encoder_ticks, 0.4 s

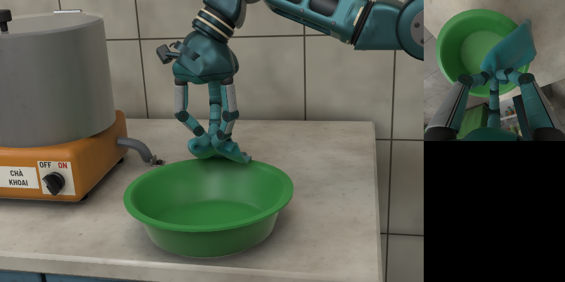R joints 7 30 82 23 -80 146, 595 -16 145, -1 0 -100, -87 -50 0, 4, tips 0 -9 153, 10 6 150, -9 5 153. Torso joints 751. Camera 374 821 449, 24 -91 -34, -97 -23 -7
2122,2394,2981,2311,1141,3710,4,0,-9,153,10,6,150,-9,5,153,751

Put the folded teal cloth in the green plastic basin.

2061,2371,2930,2285,1233,3737,29,0,19,133,-19,-12,127,25,-14,123,751
